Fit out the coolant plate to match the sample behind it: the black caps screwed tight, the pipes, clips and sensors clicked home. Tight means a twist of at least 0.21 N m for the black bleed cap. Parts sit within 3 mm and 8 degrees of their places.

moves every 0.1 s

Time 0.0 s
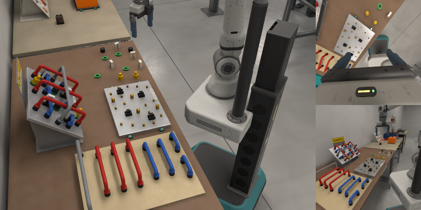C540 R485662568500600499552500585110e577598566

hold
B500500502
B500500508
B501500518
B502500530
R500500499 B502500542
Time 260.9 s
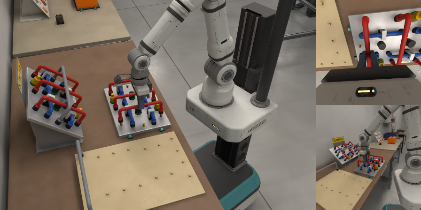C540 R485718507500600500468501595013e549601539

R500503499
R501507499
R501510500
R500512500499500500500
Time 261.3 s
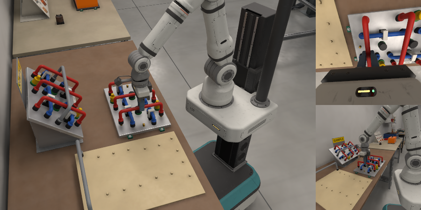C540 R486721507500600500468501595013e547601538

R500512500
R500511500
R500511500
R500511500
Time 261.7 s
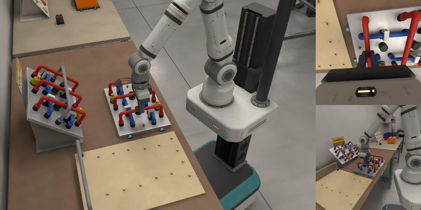C540 R486723507500600499468501595013e545602538

hold
R500511500
hold
R500510500
R500504500
R500498500
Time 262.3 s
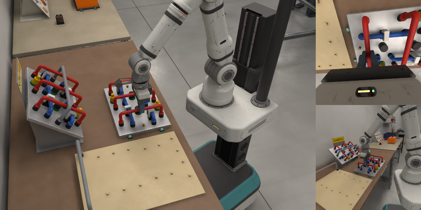C540 R485723507500600498468501595013e546602538

R500496500
hold
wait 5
R500498500500500500511
R500500500
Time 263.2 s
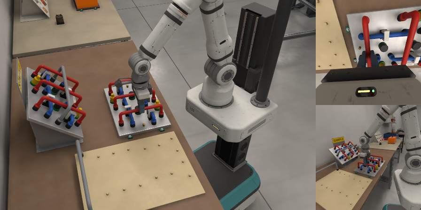C540 R486723507500600499468501595013e546602538

hold
hold
hold
hold
hold
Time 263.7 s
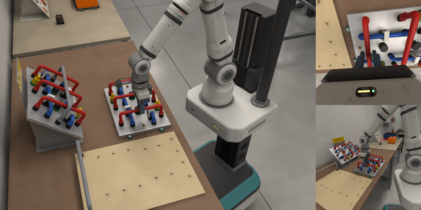C540 R485723507500600499468501595024e546602538

R500492500
R499482500
R498471497500498500500
R495466493500496500500
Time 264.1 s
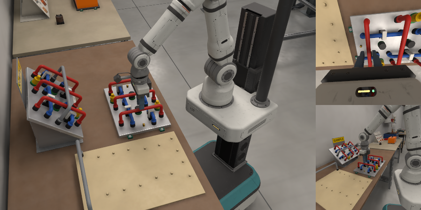C540 R485715506500600498467501594024e550601540

R489473483501490500500
R483485475501484500500
R479495470500481500500
R478498469500481500503
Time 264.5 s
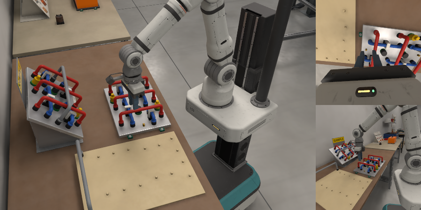C540 R478709496500600499447501585024e547601537

R479499469500481500500
R478499468500481500500
R478499468500481500500
R479499469500480500500
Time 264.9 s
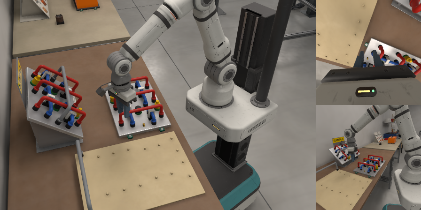C540 R469708483501600500426501567027e538606529

R479499469500480500500
R479499469499481500500
R479499469499481500500
R479499469500481500500
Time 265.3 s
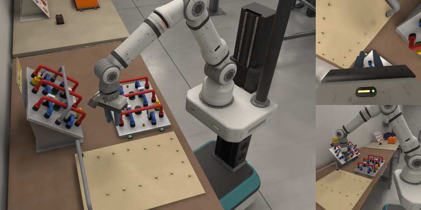C540 R461708470501600500410501544027e529611521

R478499468500480501500
R478499468500481501500
R479499469500481500500
R479499469500481500500
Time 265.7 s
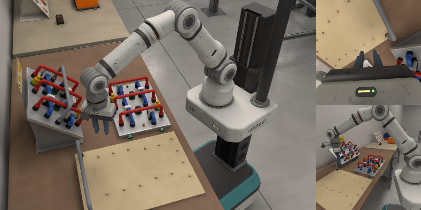C540 R452707457501600500401501517027e521619512

R479500469499480500500
R479499469499481500500
R479499469500481500500
R479499469500481500500
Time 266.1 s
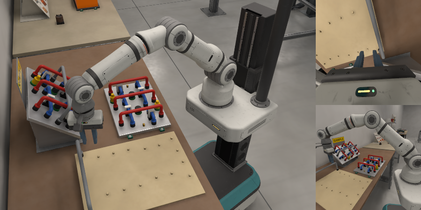C540 R443707444502600500401502489027e513630503

R480500471500481501500
R481502474499483501500
R487507482499489500500
R493513490500494500500
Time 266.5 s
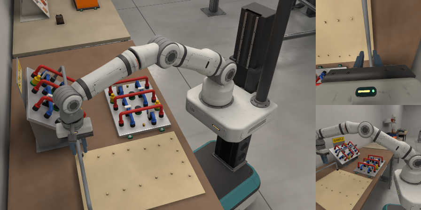C540 R437709434502600500405502469027e506644495

R498513496
R500510499
R500506500
hold
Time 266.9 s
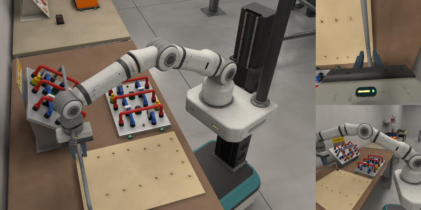C540 R436713434501600500405501468027e505646494

R500500500
hold
R501500499
R503502491
R506504482
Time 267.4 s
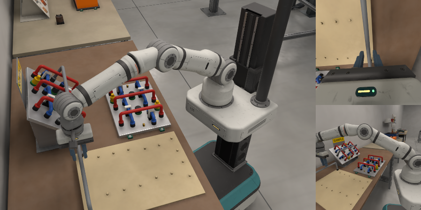C540 R437713431501600500405501468027e505647493

R508507475
R508509474
R506513483
R503514493
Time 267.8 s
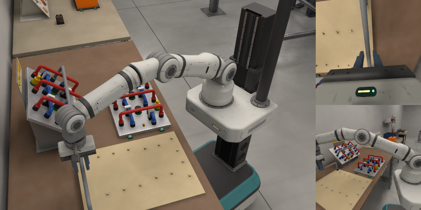C540 R440718423501600501405501468027e506654488

R500508500499500500500
R500503500
hold
R500500500500500500474
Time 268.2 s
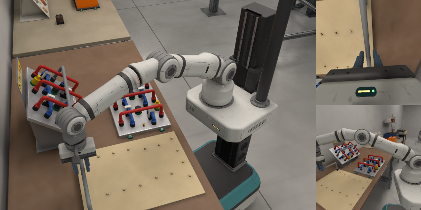C540 R440719423501600500405501468027e505654488

hold
hold
hold
hold
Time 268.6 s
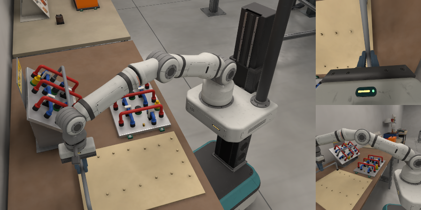C540 R440719423501600500405501468013e505654488

hold
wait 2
R501492501
R502483502
R511474507
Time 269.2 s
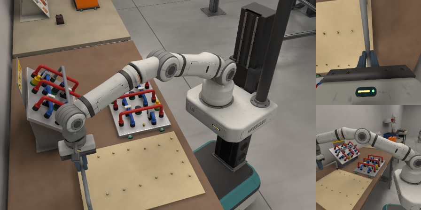C540 R440715423501600500405501468013e506653488

R522471513
R534469519
R540470524
R541472528
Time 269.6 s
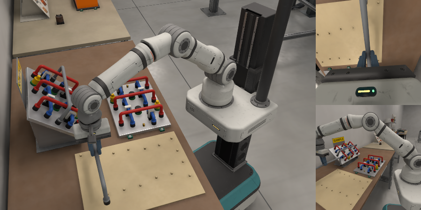C540 R454703432501600500405500468013e516633496

R540473532
R537475537
R533477541
R528481546
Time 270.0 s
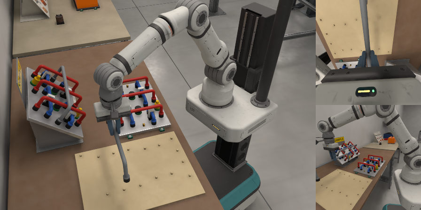C540 R469694448501600499405500468013e530615510

R523485550
R517489554
R511492556
R506495558
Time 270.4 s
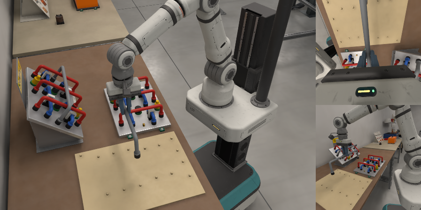C540 R475690470501600499405501468013e541605525

R503498558
R502499559
R501499559
R501499559
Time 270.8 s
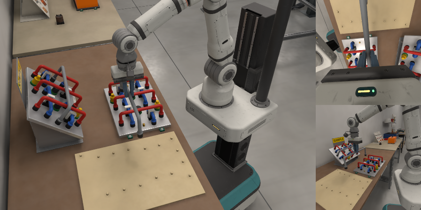C540 R476690494501600499405501468013e550601537

R501500558
R501500558
R501502559
R500507558
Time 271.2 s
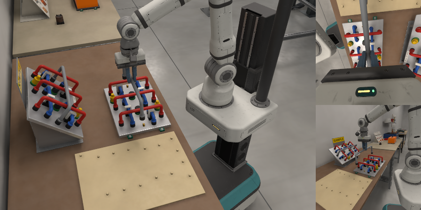C540 R477691517501600499405500468013e557599545

R500515554
R500529541
R500540527
R499540513
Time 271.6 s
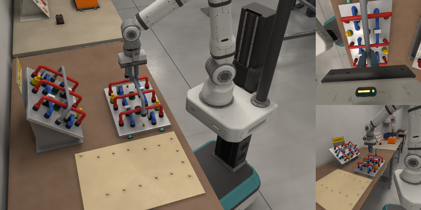C540 R477704532501600499405501468013e556599547

R499533504500500500500
R500523500
R500515500
hold
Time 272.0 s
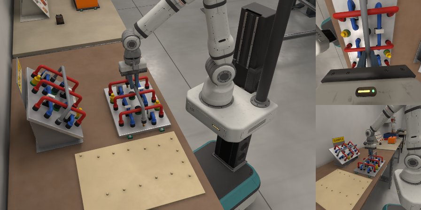C540 R476712533501600499405501468013e550600546

R500502500
hold
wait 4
R500505500
R500511500
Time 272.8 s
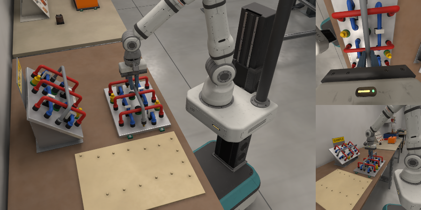C540 R476714533501600499405501468013e549600546

R500514500
R499514501
R500512501
R500513501
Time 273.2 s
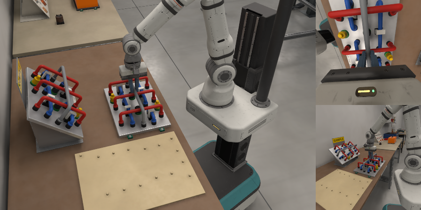C540 R476717533500600499405500468013e547601546

R499513501
R500513501
hold
hold
R500504501
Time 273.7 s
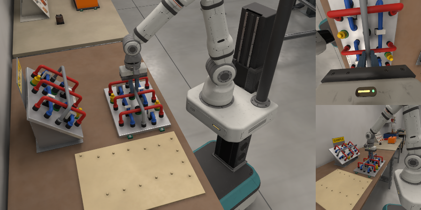C540 R476718533500600499405500468013e546601546

R500497501
R500496501
hold
hold
hold
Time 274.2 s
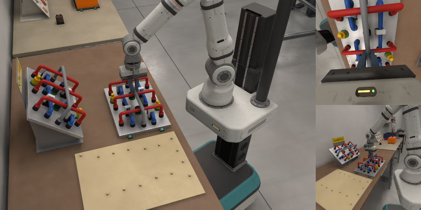C540 R476718533501600499405500468013e547601546

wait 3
R499498500500500500511
R499499500
hold
R499500501
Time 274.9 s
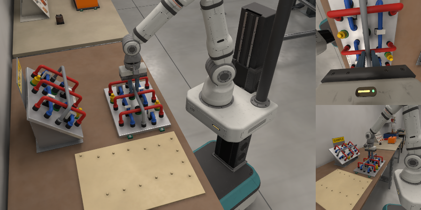C540 R476718533501600499405500468022e546601546

hold
R501500500
hold
hold
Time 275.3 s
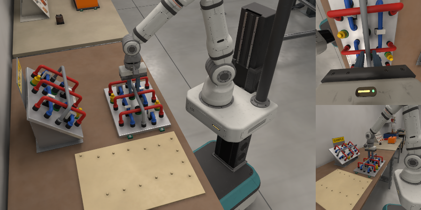C540 R476718533501600499405500468024e547601546

hold
R500493500
R500484500
R501469501
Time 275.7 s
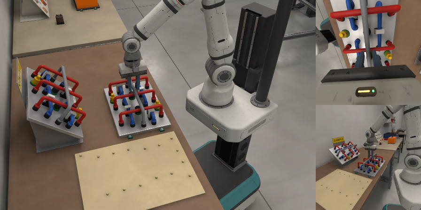C540 R476713533501600499405500468024e549600546

R502457501
R506450502
R510450503
R513451505
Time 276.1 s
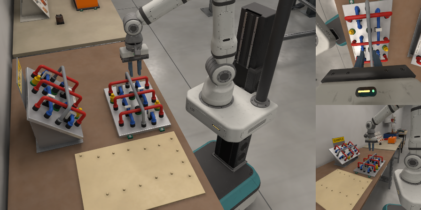C540 R479693534501600499405500468024e561598548

R514455505500500500536
R511465504
R507477502
R503490501
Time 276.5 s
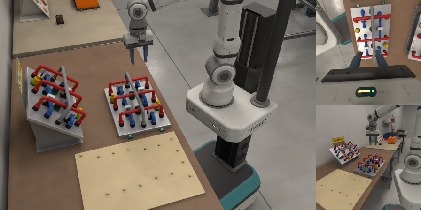C540 R483680535500600499405500468048e571598550

R501497500
hold
hold
hold
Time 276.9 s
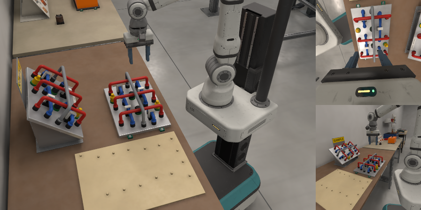C540 R483680535500600499405500468060e571598550

hold
hold
hold
hold
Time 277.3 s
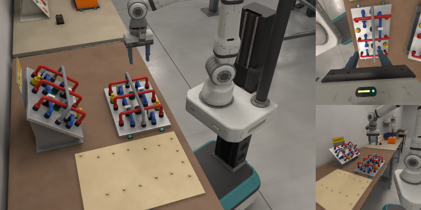C540 R483680535500600499405500468060e571598550

hold
hold
hold
hold
